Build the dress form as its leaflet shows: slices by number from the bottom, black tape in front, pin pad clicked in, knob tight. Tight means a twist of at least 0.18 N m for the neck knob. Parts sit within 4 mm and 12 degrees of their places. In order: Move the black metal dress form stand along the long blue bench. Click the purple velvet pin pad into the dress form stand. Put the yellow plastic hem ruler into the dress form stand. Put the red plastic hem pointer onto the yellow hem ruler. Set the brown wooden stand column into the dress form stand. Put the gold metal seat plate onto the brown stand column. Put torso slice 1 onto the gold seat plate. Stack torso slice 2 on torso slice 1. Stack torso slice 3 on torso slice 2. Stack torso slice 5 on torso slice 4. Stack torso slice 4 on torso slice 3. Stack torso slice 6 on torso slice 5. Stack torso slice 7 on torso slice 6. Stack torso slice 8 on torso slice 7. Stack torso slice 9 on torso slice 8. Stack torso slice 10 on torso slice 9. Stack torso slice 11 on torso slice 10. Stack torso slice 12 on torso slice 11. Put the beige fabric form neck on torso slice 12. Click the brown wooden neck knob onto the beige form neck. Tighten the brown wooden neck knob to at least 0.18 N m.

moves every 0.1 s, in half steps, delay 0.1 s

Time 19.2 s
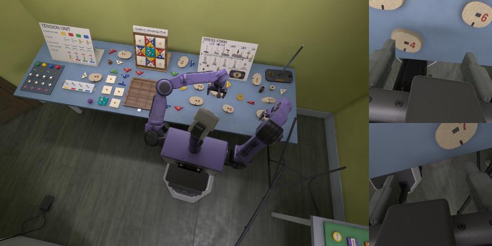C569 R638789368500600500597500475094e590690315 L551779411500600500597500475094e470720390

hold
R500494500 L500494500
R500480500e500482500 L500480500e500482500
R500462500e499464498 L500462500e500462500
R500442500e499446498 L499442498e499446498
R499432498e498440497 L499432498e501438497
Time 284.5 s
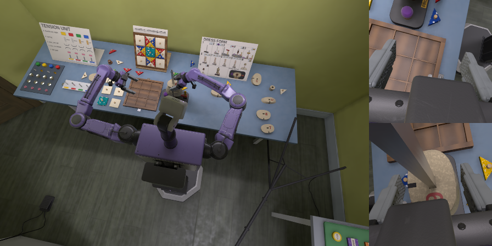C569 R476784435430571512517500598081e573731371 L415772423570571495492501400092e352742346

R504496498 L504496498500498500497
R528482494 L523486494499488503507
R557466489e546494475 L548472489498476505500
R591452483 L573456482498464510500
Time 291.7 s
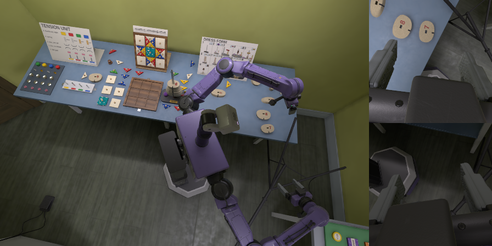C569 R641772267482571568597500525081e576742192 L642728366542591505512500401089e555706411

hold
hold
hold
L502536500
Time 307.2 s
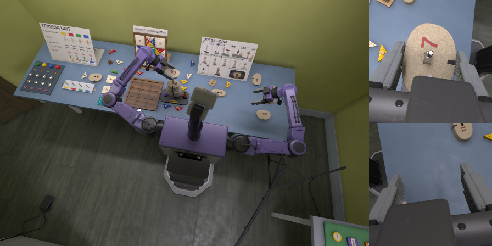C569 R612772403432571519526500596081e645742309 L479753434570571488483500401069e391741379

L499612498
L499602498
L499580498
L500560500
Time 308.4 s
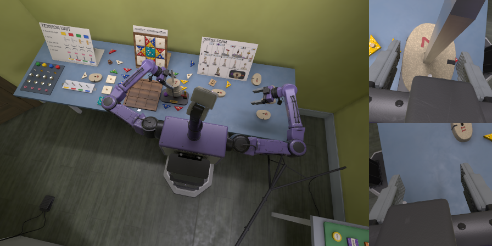C569 R612772403432571519526500596081e645742309 L479778434570571488484500401089e389746375

hold
R514512496500500496513 L486492502
R536534492496498486500 L460476508
R564560486493496477500 L426460512
R588580481491494467500 L399450514500498500500
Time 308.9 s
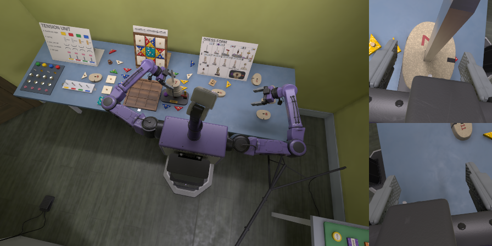C569 R613774403433572519526500596094e645742309 L478777435570571488484500401088e389746375

R604594478491492462500 L378458508500496500500
R612600476491492458500 L369480497500492500500
R616604474490492456500 L371498488500490500500
R618604474490492456500 L382510484500490500500
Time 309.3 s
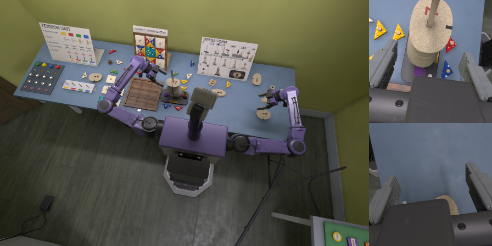C569 R628787400446583513523499597094e645742310 L461771436570571490486500401088e385743367

R618602474490494456500 L412510486500492500500
R619600475490494456500 L446508492
R611594477491494458500
R598582478492494464500 L493502499
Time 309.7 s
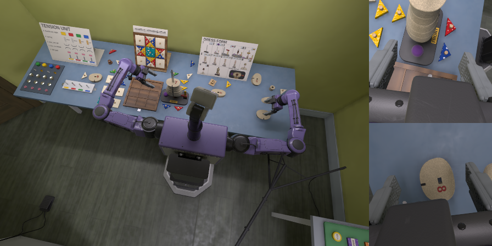C569 R643800397463593508519499598094e645743311 L446772434570571493490501400088e381741358

R574562483494494472500
R544536490
hold
R505506497500500496500
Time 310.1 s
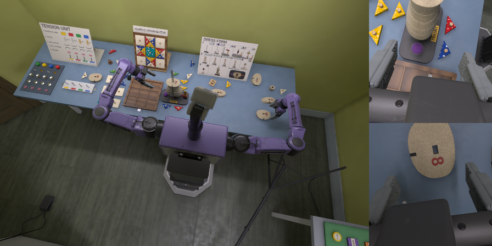C569 R658813394481598503516500599094e645743313 L445772434570571494490500400088e381741357

hold
L500500500
hold
R496502502501500506500
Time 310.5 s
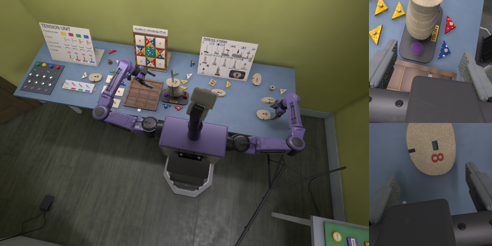C569 R659814393483598503516500599094e645743313 L445772434570571494490500400088e381741357

R491508504503500516500
R483516506505500529500
R477522508507500539500
R474526510509500547500
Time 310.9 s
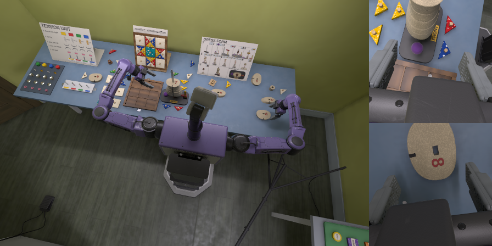C569 R657815394474597504515500599094e645743314 L445772434570571494490500400088e381741357

R471526509508498549500
R471526509509498551500
R471526509509498551500
R474528510509500547500
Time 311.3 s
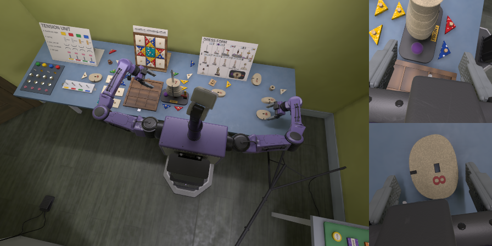C569 R654819395453588506515501599094e645743320 L445772434570571494490500400088e381741357

R478532510509500542500
R484538508506500532500
R489546505506500522500
R493544503
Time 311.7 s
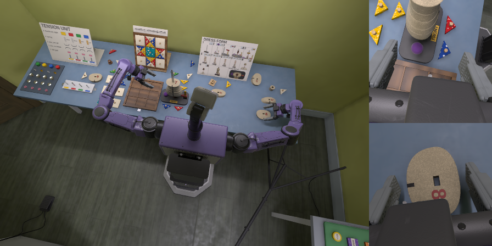C569 R650824396433573509514500599094e644746329 L445772434570571494491500400088e381741357

hold
R498516501
hold
hold
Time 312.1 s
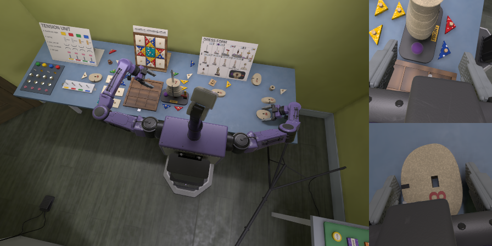C569 R649829397430571510514500599094e643749333 L445772434570571494490500400088e381741357

hold
R500500500500500500460
R500500500500500500460
R500500500500500500460
R500500500500500500490
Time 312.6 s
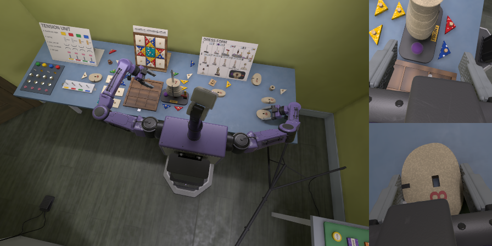C569 R649829397430571510514500599080e643749333 L445772434570571494490500400088e381741357

R500486500500500500490
R500464500500500500490
R500442500
R499432498
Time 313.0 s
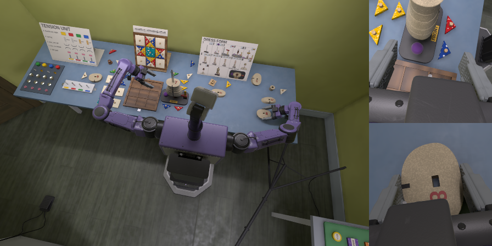C569 R649828397430571510514500599080e643749332 L445772434570571493490500400088e381741357

R497440499
R499460498
hold
hold
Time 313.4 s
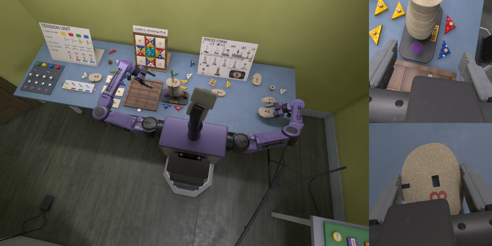C569 R649818396431571510514499599080e644745328 L445772434570571494490500400088e381741357

hold
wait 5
R499500503
hold
hold
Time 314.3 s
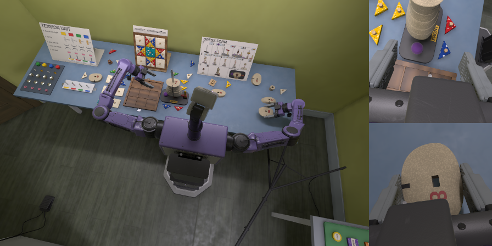C569 R649818397430571510514500599080e644745327 L445772434570571494490500400088e381741357

hold
hold
R500492500
R500486500
R500486500
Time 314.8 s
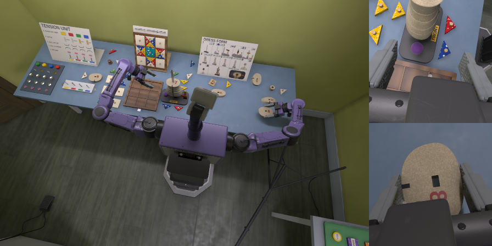C569 R649818397430571510514500599080e644745328 L445772434570571494490500400088e381741357

R500490500
hold
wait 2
B500500502
B500500511
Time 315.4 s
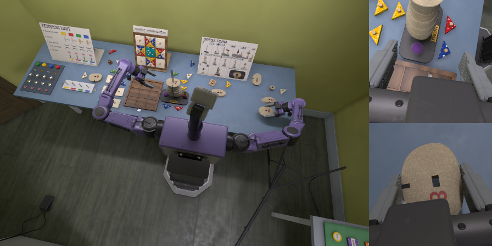C569 R649816397430571510514500599080e644745327 L445772434570571494490500400088e381741357

B500500528
R496498502 L497500499 B500500547
R494498502 L493500499500498500500 B500500561
R495498504 B500500565
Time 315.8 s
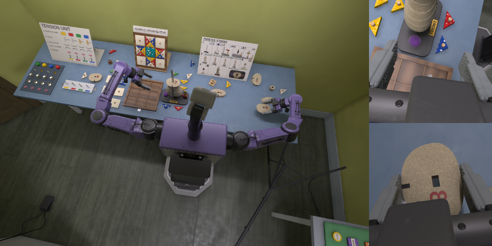C569 R643816406430571506508499600080e643745336 L437772429570571498497500400088e378741349

B500500561
R500500500 B500500549
L504500499 B500500532
R504500497 L504500501
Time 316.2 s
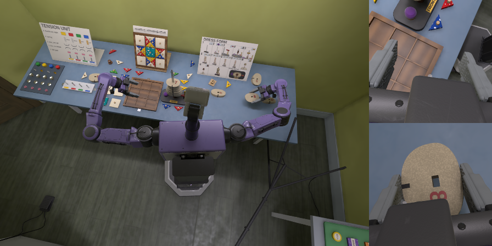C569 R626816426430571495492500600080e636745358 L418772416570571509513500401088e374741326

R506500497 L505500503
hold
hold
L500500500
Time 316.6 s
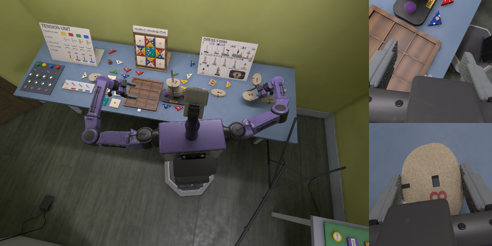C569 R622816430430571492488500599080e635745361 L415772413569571512517500401088e373741323

hold
hold
R472482501500502500500
R441462501500504500500
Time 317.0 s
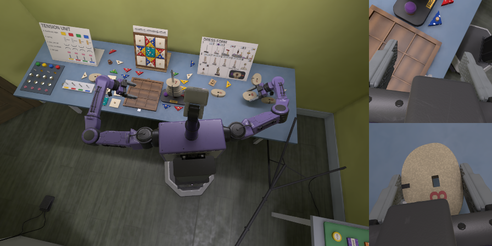C569 R622816430430571492488500599080e635745361 L415772413569571512517500401088e373741323

R409438502500506500500
R389422502500506500500
R376414502500506502500
R372414503500508502500
